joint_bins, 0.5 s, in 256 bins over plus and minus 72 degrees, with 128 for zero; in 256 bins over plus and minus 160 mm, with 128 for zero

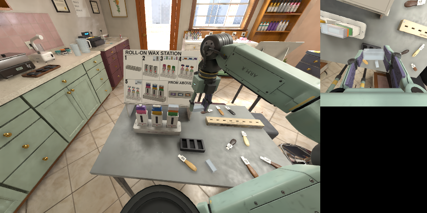R joints 83 113 -68 106 -62 103 21, 613 -176 219, 0 -1 -100, 16 -99 1, 51. Torso joints 618. Base. Camera 241 0 537, 76 0 -65, 0 -100 0

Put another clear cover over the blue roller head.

103 137 129 125 136 128 172 89 128 128 128 128
